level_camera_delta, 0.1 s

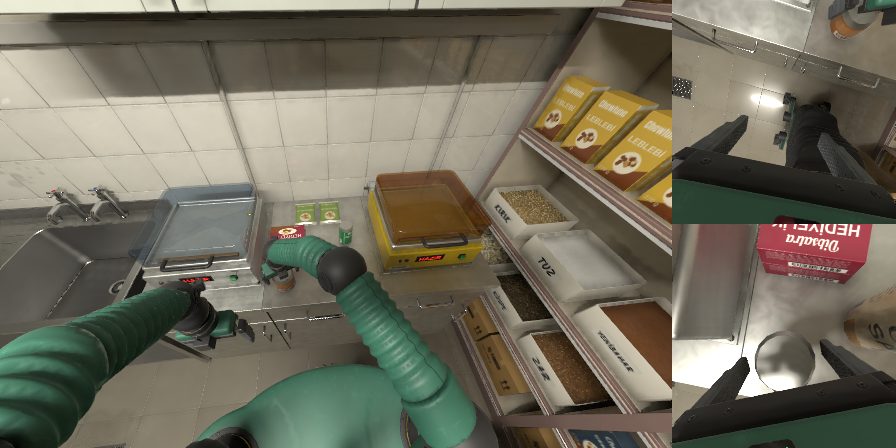R -213 811 437, -12 97 22, 88 -1 48, 110. L -286 651 157, 0 100 0, 99 0 14, 110. Camera 884, 0 75 66, 100 0 0

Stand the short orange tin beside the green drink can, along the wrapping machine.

R500524500500500500500 L500500500500500500500
